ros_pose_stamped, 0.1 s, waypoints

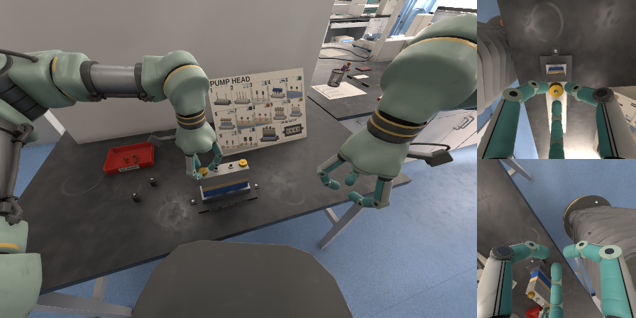R 328 -207 1031, 0 0 -100, -76 65 0, 24, tips 0 -20 132, 18 10 133, -17 10 132. L 423 122 974, 0 0 -100, 67 74 0, 31, tips 0 23 146, 20 -11 147, -20 -11 147. Base. Head 3 45. Camera 107 4 1335, 70 4 -71, 5 -100 0
right_pose: {position: {x: 0.3281, y: -0.2074, z: 1.0311}, orientation: {x: 0.419, y: -0.908, z: 0.000, w: 0.001}}
right_gripper: {position: 0.0243}
right_thumb: {thumb_x: 0.0000, thumb_y: -0.0200, thumb_z: 0.1322}
right_index: {index_x: 0.0178, index_y: 0.0100, index_z: 0.1329}
right_middle: {middle_x: -0.0172, middle_y: 0.0100, middle_z: 0.1323}
left_pose: {position: {x: 0.4234, y: 0.1218, z: 0.9744}, orientation: {x: -0.361, y: -0.932, z: -0.001, w: 0.001}}
left_gripper: {position: 0.0305}
left_thumb: {thumb_x: 0.0000, thumb_y: 0.0233, thumb_z: 0.1462}
left_index: {index_x: 0.0203, index_y: -0.0115, index_z: 0.1467}
left_middle: {middle_x: -0.0203, middle_y: -0.0112, middle_z: 0.1466}
base: {forward: 0.0000, left: 0.0000, turn_left: 0.000}
head: {pan: 0.053, tilt: 0.785}

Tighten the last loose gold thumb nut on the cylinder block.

right_pose: {position: {x: 0.3288, y: -0.2075, z: 1.0316}, orientation: {x: 0.420, y: -0.908, z: 0.001, w: 0.001}}
right_gripper: {position: 0.0244}
right_thumb: {thumb_x: 0.0000, thumb_y: -0.0192, thumb_z: 0.1323}
right_index: {index_x: 0.0178, index_y: 0.0097, index_z: 0.1330}
right_middle: {middle_x: -0.0165, middle_y: 0.0098, middle_z: 0.1323}
left_pose: {position: {x: 0.4234, y: 0.1218, z: 0.9664}, orientation: {x: 0.144, y: -0.990, z: -0.001, w: 0.002}}
left_gripper: {position: 0.0317}
left_thumb: {thumb_x: 0.0000, thumb_y: 0.0237, thumb_z: 0.1464}
left_index: {index_x: 0.0203, index_y: -0.0115, index_z: 0.1466}
left_middle: {middle_x: -0.0207, middle_y: -0.0114, middle_z: 0.1465}
base: {forward: -0.0002, left: 0.0000, turn_left: 0.000}
head: {pan: 0.056, tilt: 0.786}
